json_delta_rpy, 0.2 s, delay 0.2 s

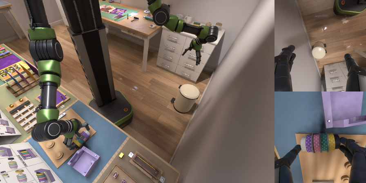R 497 -361 54, 0 0 -100, 37 -93 0, 101, tips 0 -60 146, 12 59 147, -12 58 147. L 443 593 169, 0 0 -100, -100 0 0, 126, tips 0 75 145, 12 -74 147, -12 -74 147. Base. Camera 882 -278 761, -51 40 -76, 59 81 3

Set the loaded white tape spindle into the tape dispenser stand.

{"right": {"grip": 0.64, "thumb": {"thumb_x": 0.0, "thumb_y": 1.6, "thumb_z": 0.9}, "index": {"index_x": 0.0, "index_y": -0.3, "index_z": 0.8}, "middle": {"middle_x": 0.0, "middle_y": -0.5, "middle_z": 0.8}}}
